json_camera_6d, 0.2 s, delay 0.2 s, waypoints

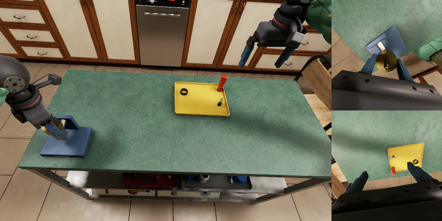R 300 -150 544, -5 58 81, -100 2 -7, 110. L -358 47 541, -4 58 81, 69 61 -40, 54. Camera 619, 5 -58 -81
{"right": {"position": [0.300, -0.150, 0.544], "rotation": [0.053, 0.812, -0.581, -0.998, 0.016, -0.069], "gripper": 0.110}, "left": {"position": [-0.358, 0.047, 0.541], "rotation": [0.727, -0.540, 0.424, 0.685, 0.607, -0.402], "gripper": 0.054}}

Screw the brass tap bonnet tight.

{"right": {"position": [0.301, -0.150, 0.544], "rotation": [0.053, 0.813, -0.580, -0.997, 0.015, -0.070], "gripper": 0.110}, "left": {"position": [-0.358, 0.047, 0.542], "rotation": [0.730, -0.537, 0.423, 0.682, 0.611, -0.401], "gripper": 0.049}}
